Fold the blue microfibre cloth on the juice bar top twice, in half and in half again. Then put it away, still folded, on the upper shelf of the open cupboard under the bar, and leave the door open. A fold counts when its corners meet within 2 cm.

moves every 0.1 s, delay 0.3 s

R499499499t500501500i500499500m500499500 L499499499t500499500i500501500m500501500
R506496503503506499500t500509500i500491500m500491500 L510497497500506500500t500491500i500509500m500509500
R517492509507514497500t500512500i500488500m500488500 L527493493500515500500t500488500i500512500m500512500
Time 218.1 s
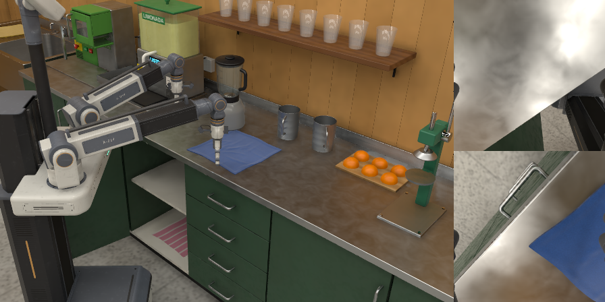C529 R490769719500600499497501600126t500425646i512574647m488574647e467710709 L438757815499600500503500400126t500575645i512426647m488426647e419702801

R527489515511522495500t500511500i500489500m500489500 L542491490500522500500t500489500i500511500m500511500
R532488518513527494500t500508499i500490499m500490499 L550490488500525499500t500491500i500511500m500511500
R533488519514528493500t500507500i500489500m500489500 L553489488500527499500t500493500i500511500m500511500
R532488519513527493500t500506500i500489500m500489500 L553489488500528499500t500494500i500511500m500511500
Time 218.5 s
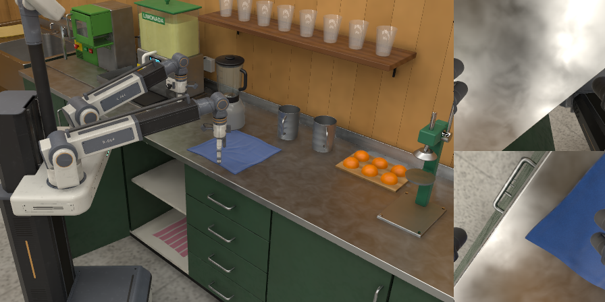C529 R497766723504600508516492598109t500436646i512562647m488562647e471708708 L448755813499600500484500401110t500564646i512437647m488437647e429700800

R529488517512525494500t500506500i500488500m500488500 L549490488500526499500t500494500i500511500m500511500
R525489515511522495500t500507500i500489500m500489500 L544491489500523499500t500494500i500511500m500511500
R520491512509518495500t500508500i500489500m500489500 L536492491500519499500t500493500i500511500m500511500
R516493510507514496500t500508500i500488500m500488500 L528493493500515499500t500492500i500512500m500512500
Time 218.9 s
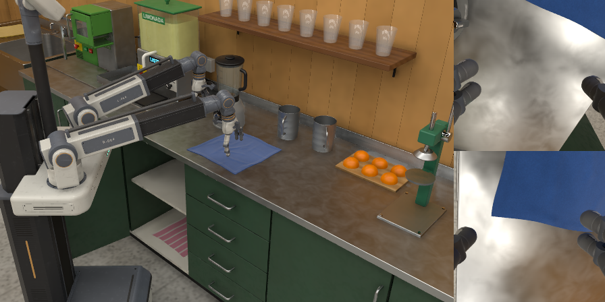C529 R511762732519596521551472582089t500444646i512550647m488550647e476706709 L471751808499600500447500415089t500556646i512450647m488450647e449696797

R510495506505509497500t500508500i500488500m500488500 L516495495500510499500t500491500i500512500m500512500
Rt500509500i500488500m500488500 L506497497t500491500i500512500m500512500
R499498500501501499500t500509500i500495500m500495500 Lt500491500i500505500m500505500
Rt500509500i500495500m500495500 Lt500491500i500506500m500506500
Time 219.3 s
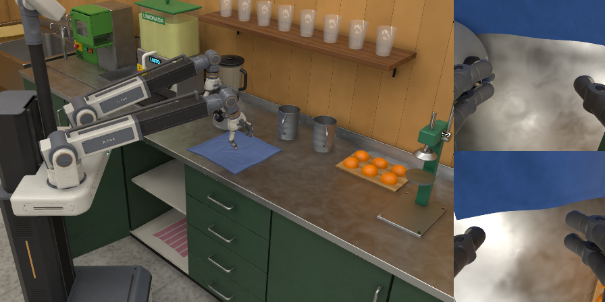C529 R519759736529592526565461566067t500453646i512537647m488537647e478706710 L483749805500600500429500429067t500548646i512463647m488463647e461694796

Rt500512500 Lt500489500
R499499499t500501500 Lt500499499i500502499m500502499
Rt500507498i500493498m500493498 Lt500493498i500507498m500507498
R498498498t500505500i500499500m500499500 L498497499t500495500i500501500m500501500
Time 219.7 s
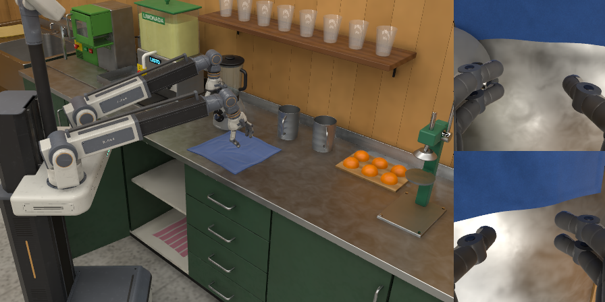C529 R519759736530592526565460565049t500464646i512530647m488530647e477706710 L484749805500600500429500430049t500537646i512470647m488470647e461694795

Rt500508499i500495499m500495499 Lt500492499i500504499m500504499
Rt500502501i500502501m500502501 Lt500486497i500509498m500509498
R498498499 Lt500499500i500498500m500498500
Rt500499500 Li500496501m500496501
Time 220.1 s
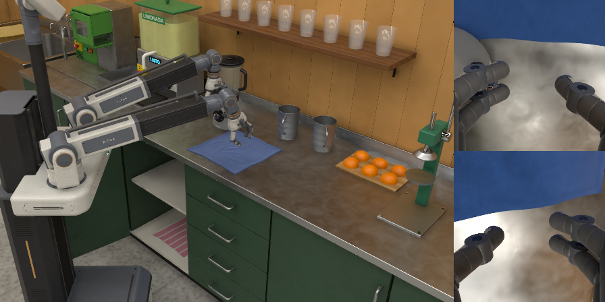C529 R519759736530592526565460565039t500470645i512526646m488526646e477706710 L483749805500600500429500430039t500530645i512474646m488474646e461694795

R499500500 L498500499
R503509504500500498500 L499513497
R507519508500501495500 L500528494
R510528512500501493500 L500540491
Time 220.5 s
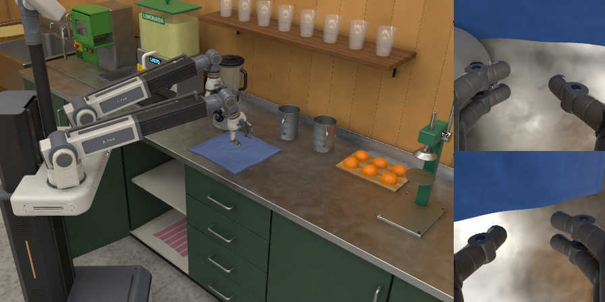C529 R519759736530592526565460565039t500471645i512527647m488527647e477706710 L483749805500600500429500430038t500528645i512473646m488473646e461694795

R510532514500501492500 L500545490
R510531513500501493500 L501546490
R508526511501501494500 L501543491
R506520507501501495500 L500536492
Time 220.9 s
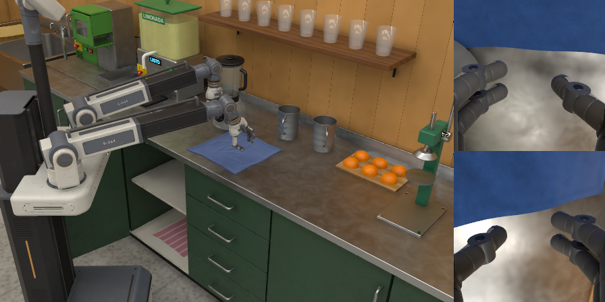C529 R523771741538589526562455564040t500471645i512527647m488527647e476717714 L484765802500600500429500430039t500529645i512472646m488472646e461707793

R503515504500500496500 L500528494
R501511503500500497500 L499520496
R501509502 L499514497
R500509500 L499511498
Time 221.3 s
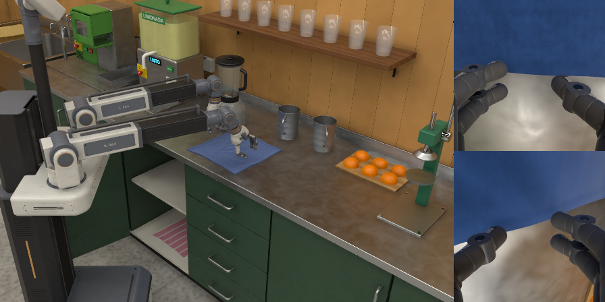C529 R526780744544586526560450563040t500471645i512527647m488527647e476726717 L484780799500600500429500430039t500529645i512472646m488472646e461719790

R500509499 L499511499
R499508499 L499510499
R499507499 L499509499
L499505499
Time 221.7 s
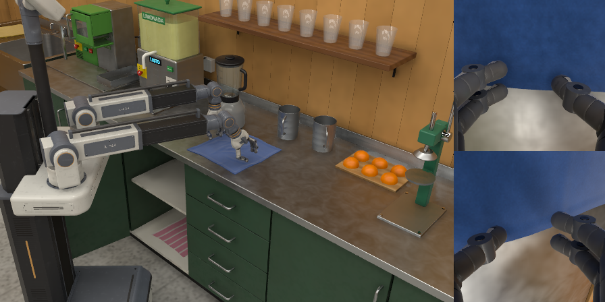C529 R527785745546585526559449563040t500471645i512527647m488527647e476732718 L484788798500600500429500430039t500529645i512472646m488472646e461727789

R499500500
hold
hold
R499501499
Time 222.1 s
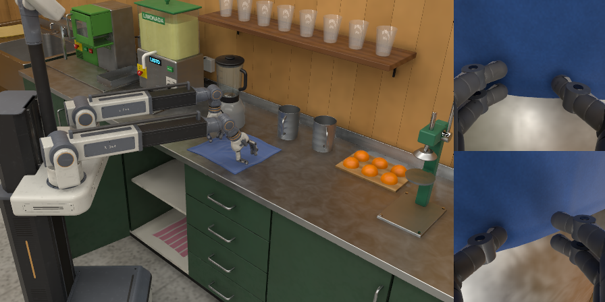C529 R527787745546585526559449563039t500471645i512527647m488527647e476733718 L485790798500600500429500430039t500529645i512472646m488472646e461729789

R499502499t500500501 Lt500501501m500499501
hold
Li500499501
R500501500t500497501
hold
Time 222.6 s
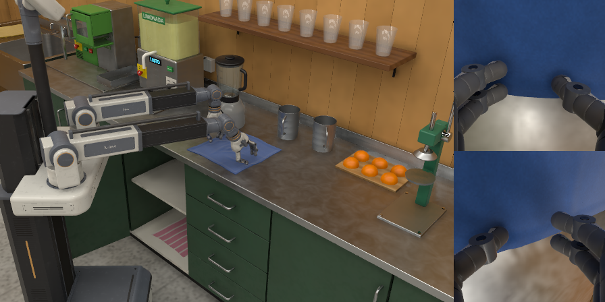C529 R527788745546585526559449563037t500473645i512527647m488527647e476734718 L484790798500600500429500430039t500528646i512472647m488472647e461729789

R499501499t500496501 L498501499
R493501493 L493501493
R487501487t500495501 L487501487t500502500
R482501483t500494501 L482501482
R481501482t500493501 L480501481
R478501483 L477501482500500501500m500501500
R474501485t500492502 L474501485i500500499
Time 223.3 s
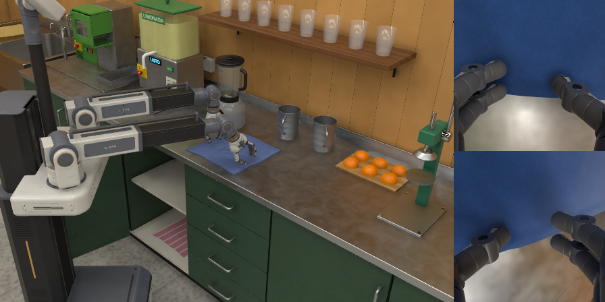C529 R523788742546585526558449563036t500474645i512527647m488527647e471734714 L481790795501600500429501430040t500528646i512471647m488471647e457729785

R469501488 L469501488
R465502491t500491502 L465501490t500502500
R463502493t500491501 L462501492t500502501
R462502494 L462501493
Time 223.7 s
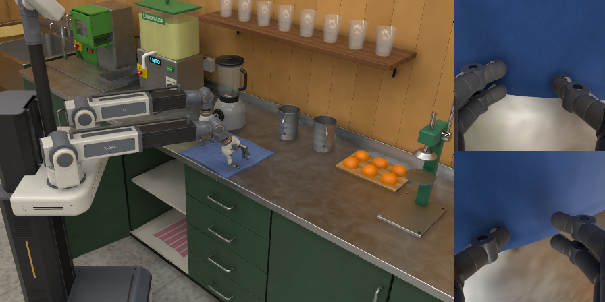C529 R515788736546585526558449563037t500473645i512527647m488527647e464734709 L473790789501600501429501430040t500529645i512472647m488472647e450729780

R463502494t500490501 L463500493
R465502494 L465500494i500500501
R471502495t500490502 L471501495t500502500
R479500497 L478501496
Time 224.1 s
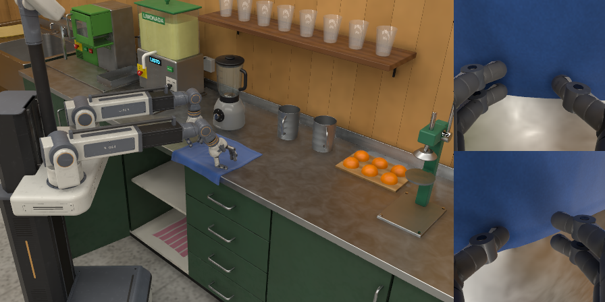C529 R499788732546585526558449563038t500473645i512527647m488527647e446734705 L457790785501600501429501430040t500529646i512472646m488472647e431729776

R490491499500500501500 L488501498
R498482501499500503500t500491502
R504484502497500507500
R506492503494500511500t500505500
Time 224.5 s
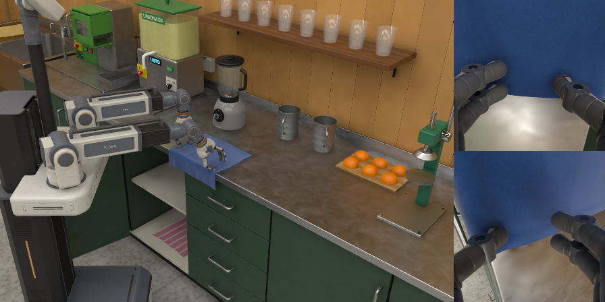C529 R489787731546585526558449563040t500470645i512527647m488527647e438733703 L446790783500600500429501430040t500529645i512472647m488472647e423729774

R508498504492500514500t500507499
R509500505492500515500t500507499
R510501505492500515500t500504499
R509502504492500514500
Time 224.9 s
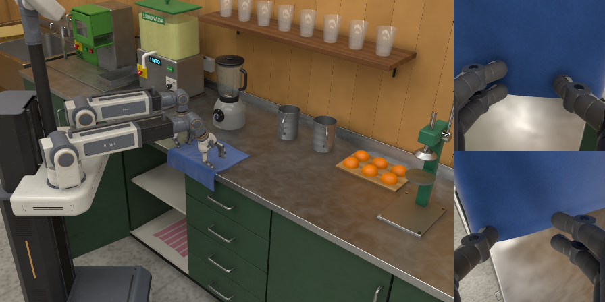C529 R490783731538590522563458565047t500463647i512527647m488527647e444727706 L446790783500600500429500430040t500530645i512472647m488472647e423729774

R508503504492500514500
R507503504492500513500 Li500499500
R506503503493500511500
R504503502495500508500 Lt500501501
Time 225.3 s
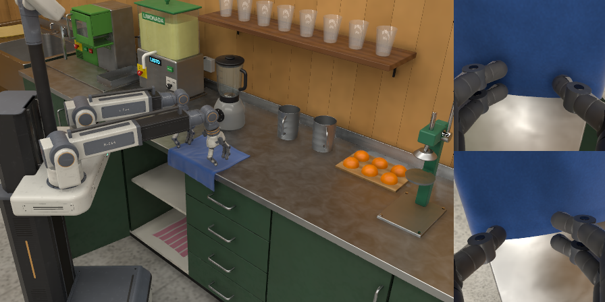C529 R494784733515598509570483569040t500470646i512527647m488527647e464724717 L446790783500600500429500430040t500530645i512472647m488472647e423729774

R503507501498500504500 L498500499i500499500m500499501
R502511501
R501513500 Lt500501500
R500511500500500500500 Lm500499500
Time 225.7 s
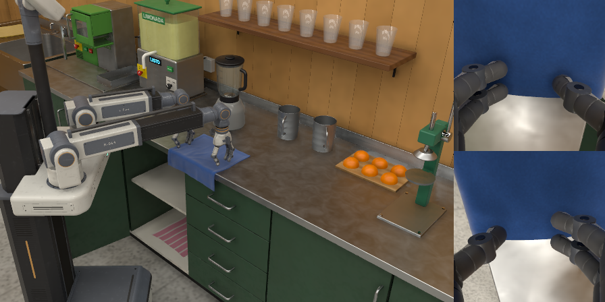C529 R496786734501600500571500570040t500470646i512527647m488527647e473725722 L446790783500600500429500430040t500530646i512472647m488473647e423729774

R499506500
Rm500501500
Ri500501500
hold
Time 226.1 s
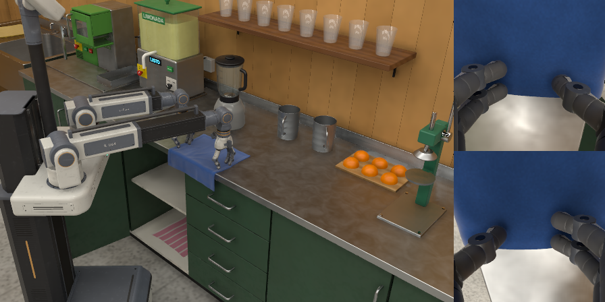C529 R496791735500600500571500570040t500470646i512527647m488527647e474729723 L446790783500600500429500430040t500529646i512472647m488472647e423729774

Rt500505500i500495500m500496500 Lt500496500i500504500m500504500
Rm500495500 L499501500t500495500i500505500m500505500
Rt500505500
Rt500505500i500495500m500495500 Lt500495500i500505500m500505500
Rt500505500i500495500m500495500 Lt500495500i500505500m500505500
Rt500505500i500495500 Lt500495500i500505500m500505500
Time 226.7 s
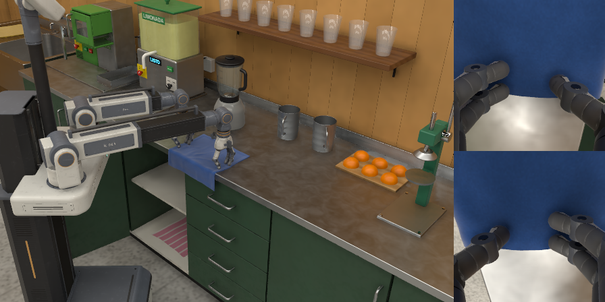C529 R496791735500600500571500570032t500475646i512524647m488524646e474729723 L446790783500600500429500430033t500525645i512475646m488475647e423729774

R500502499t500505500i500495500m500496500 Lt500495500i500505500m500505500
Rt500505500i500495500m500496500 Lt500495500i500505500m500504500
Rt500505500i500495500m500496500 Lt500495500i500505500m500504500
Rt500505500i500495500m500496500 Lt500495500i500505500m500504500
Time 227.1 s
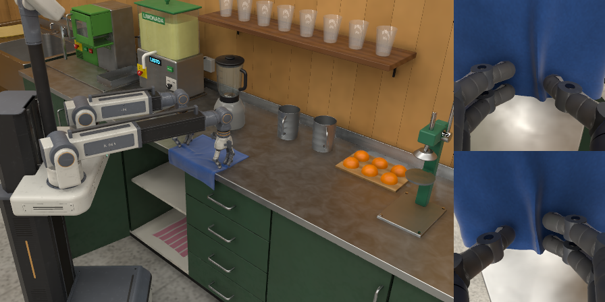C529 R496791735500600500571500570022t500480645i512519647m488519646e474729723 L446790783500600500429500430022t500520645i512481646m488481646e423729774

Rt500505500i500495500m500496500 Lt500495500i500505500m500504500
Rt500505500i500495500m500496501 Lt500495500i500505500m500504500
Rt500505500i500495500m500496501 Lt500496500i500505500m500504500
Rt500505500i500495500m500496500 Lt500496500i500505500
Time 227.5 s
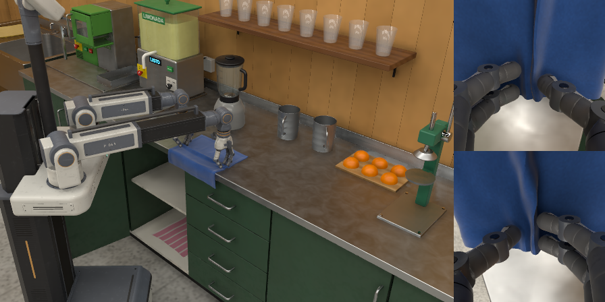C529 R496791735500600500571500570013t500484645i512514647m488515646e474729723 L446790783500600500429500430013t500515645i512485646m488485646e423729774

Rt500505500i500494500m500495500 Lt500495500i500505500m500504501
Rt500501500i500494500m500495500 Li500505500
Ri500494500m500495500 Lt500495500i500505500m500504500
Ri500493499m500494499 Lt500500499i500506500m500506500
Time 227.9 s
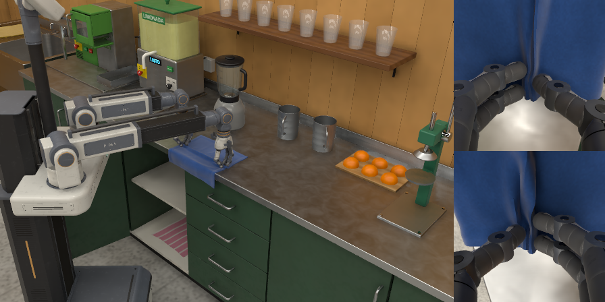C529 R496791735500600500571500570005t500489646i512510647m488511647e474729723 L446790783500600500429500430004t500511646i512490647m488489646e423729774

Ri500492499m500494499 Li500507499
Ri500498498m500494499 Li500503499m500506500
R499501499i500498499m500494500 L499500499t500498499i500501499m500507499
R498490497i500497499m500496499 L498489497t500498499m500507499
R497477495500499500500t500511495i500490496m500493496 L497476496500499501500t500494498i500505498m500505498
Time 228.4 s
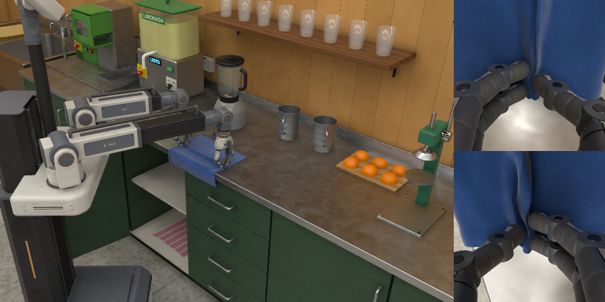C529 R497790735500600500571500570003t500487646i512507648m488507647e474728723 L446790783500600500429500430002t500512646i512493648m488492647e423728774

R496466493500498500500t500519491i500484493m500487493 L496466494t500486494i500512495m500510495
R495461493t500525487i500480490m500482490 L495462493499499500500t500478489i500518492m500516491
R494460492500499500500 L494461492499499500500t500476487i500518491m500518490
R493460491500499500500m500483491 L493460491500499500500
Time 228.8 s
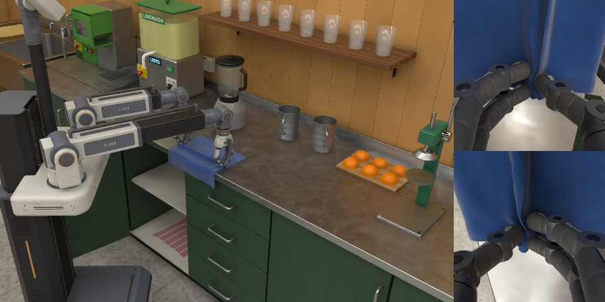C529 R496786734500600500571500570001t500487646i512505647m488505647e473725722 L446785783499600500429500429002t500513646i512493647m488495648e423725773

R492460488 L492460489
R492460487 L492461487
R491463487 L492464487
R492467488 L492468489
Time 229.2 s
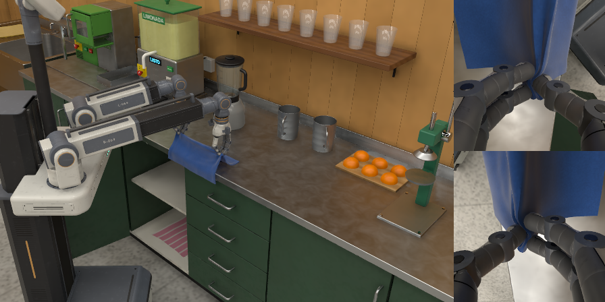C529 R494768730500600500570500572000t500488646i512504647m488504647e471708718 L443767779500600500430500428000t500511646i512496646m488496647e420709770

R494475490 L493476491
R495483493 L495483493
R497491496 L498491496
L499496499
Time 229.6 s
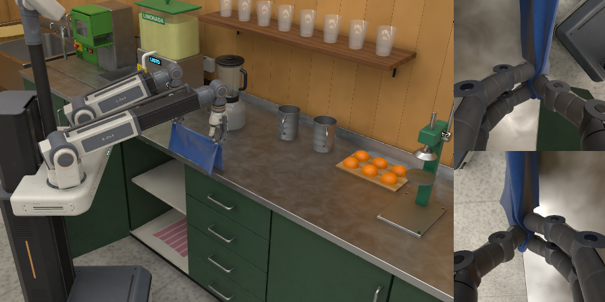C529 R490753725500600500570500572000t500488646i512504647m488504647e468696714 L440753774500600500430500428000t500511646i512496646m488496647e418699766

hold
hold
hold
hold
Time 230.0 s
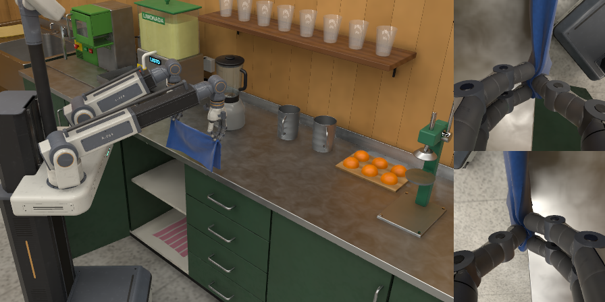C529 R490750724500600500570500572000t500488646i512504647m488504647e467694713 L439750773500600500430500428000t500511646i512496646m488496647e418697766

hold
hold
hold
hold
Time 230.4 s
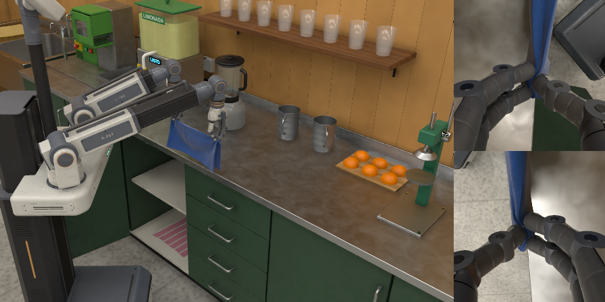C529 R490750724500600500570500572000t500488646i512504647m488504647e467695713 L439750773500600500430500428000t500511646i512496646m488496647e418697766

hold
hold
hold
hold
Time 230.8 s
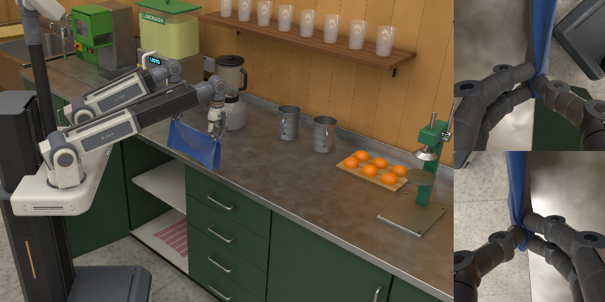C529 R490750724500600500570500572000t500488646i512504647m488504647e467695713 L439750773500600500430500428000t500511646i512496646m488496647e418697766

hold
hold
hold
hold
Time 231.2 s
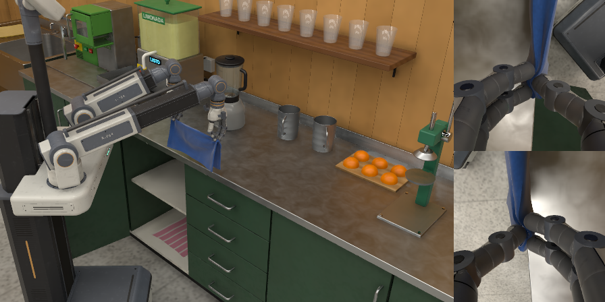C529 R490751724500600500570500572000t500488646i512504647m488504647e467695713 L439750773500600500430500428000t500511646i512496646m488496647e418698766

hold
hold
hold
hold
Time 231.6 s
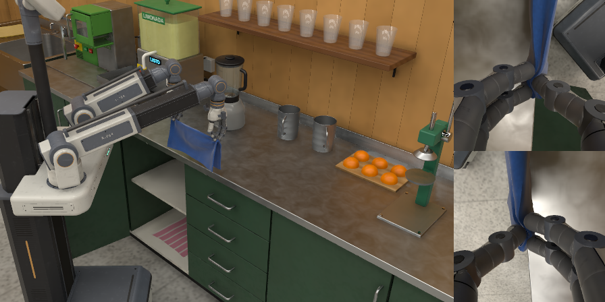C529 R490751724500600500570500572000t500488646i512504647m488504647e467695713 L439750773500600500430500428000t500511646i512496646m488496647e418698766

R506505507 L506507507
R513513515500499499500 L512515514500499500500
R518520519502499496500 L517521519
R518522519504500493500 L518523519
R517525519505500492500 L518526520
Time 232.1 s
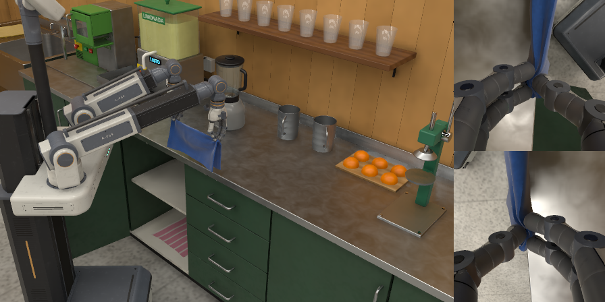C529 R491751725500600500570500572000t500488646i512504647m488504647e468695714 L440751774500600500430500428000t500511646i512496646m488496647e419698767

R518526520505500491500 L518527521
R519527521505500490500 L519528521
R519528520505500489500 L519527521
R518527519506500489500 L519527520
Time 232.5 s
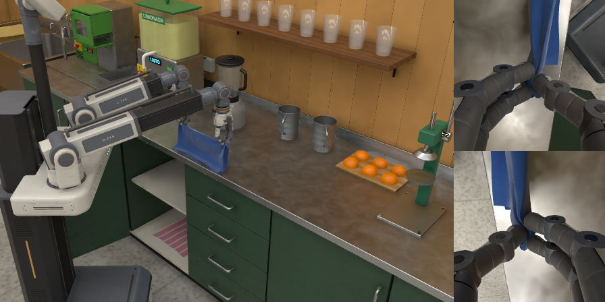C529 R499761733507600504569492572000t500489646i512504647m488504647e472704719 L448761782499600499431499428000t500511646i512496646m488496647e426706774

R517526519506500490500 L518526519
R515522516505500491500 L515523517
R512518513504500492500 L512518514
R510515510504500494500 L510515511
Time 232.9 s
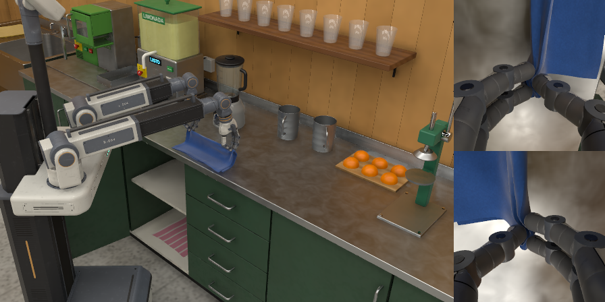C529 R508775744523597513566475571000t500489646i512504647m488504647e472719724 L458775792499600499431499428000t500511646i512496646m488496647e437718784

R509514508504500495500 L509514510
R508513507503500495500 L508512509
R506510506503500495500 L506510507
R503505504 L503506504
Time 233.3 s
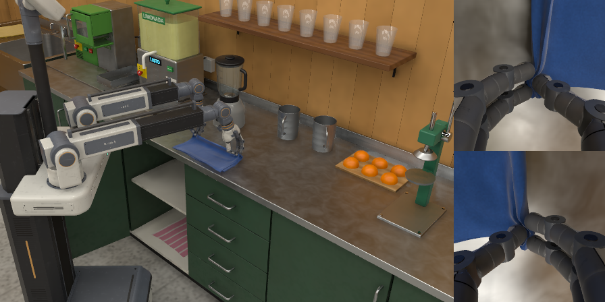C529 R514784750532593518563465569000t500489646i512504647m488504647e472727726 L464784798499600499431499428000t500511646i512496646m488496647e442724789

hold
hold
hold
R501498501500500498500t500519490i500486492m500487492 L501498502t500481490i500513493m500513492
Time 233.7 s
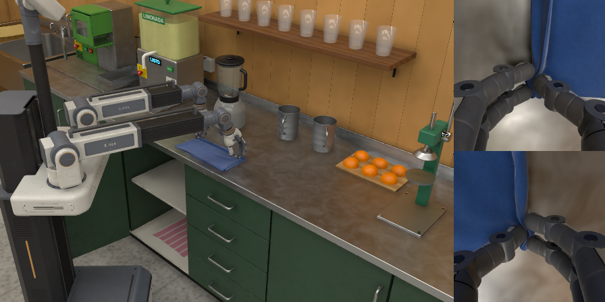C529 R516788752536591521561460568000t500489645i512504647m488504647e472731727 L466788801499600500431499428000t500511646i512496646m488496647e444727790

R503498503501500496500t500503497i500503498m500503498 L503497504t500497496i500496498m500497497
R504497504502500496500t500484500i500516500m500517500 L503496505t500516500i500483500m500483500
R504497504502500497500t500478500i500522500m500523500 L503496505t500523500i500477500m500477500
R504497504503500497500t500474500i500524500m500523500 L504497504t500525501i500475501m500475501
